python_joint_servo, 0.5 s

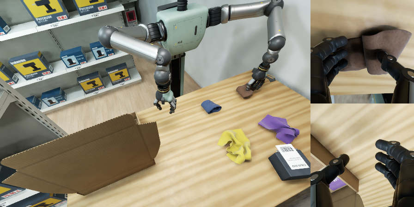R joints 126 52 -128 108 -76 18 81, 502 -330 185, 0 0 -100, 50 87 0, 45, tips 0 -32 145, 23 31 147, 0 31 147, -23 30 147. L joints 105 60 -125 105 -63 6 -133, 491 347 48, 1 -11 -99, 7 -99 11, 50, tips 0 35 145, 23 -33 147, 0 -33 147, -23 -34 147. Torso joints 734. Base. Camera 983 -494 805, -65 15 -74, 35 93 -12
right.servo_j([2.197, 0.911, -2.228, 1.884, -1.323, 0.308, 1.407])
right.gripper.move(0.045)
right.move_thumb(0.000, -0.032, 0.145)
right.move_index(0.023, 0.031, 0.147)
right.move_middle(0.000, 0.031, 0.147)
right.move_ring(-0.023, 0.030, 0.147)
left.servo_j([1.841, 1.052, -2.177, 1.828, -1.092, 0.110, -2.319])
left.gripper.move(0.050)
left.move_thumb(0.000, 0.035, 0.145)
left.move_index(0.023, -0.033, 0.147)
left.move_middle(0.000, -0.033, 0.147)
left.move_ring(-0.023, -0.034, 0.147)
torso.move(0.734)
base.move(0.000, 0.000, 0.000)

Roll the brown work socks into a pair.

right.servo_j([2.197, 0.912, -2.228, 1.885, -1.323, 0.308, 1.408])
right.move_thumb(0.000, -0.031, 0.145)
right.move_index(0.023, 0.030, 0.147)
left.servo_j([1.907, 0.936, -2.156, 1.889, -1.253, 0.059, -2.159])
left.gripper.move(0.054)
left.move_thumb(0.000, 0.037, 0.145)
left.move_index(0.023, -0.035, 0.147)
left.move_middle(0.000, -0.035, 0.147)
left.move_ring(-0.023, -0.035, 0.147)
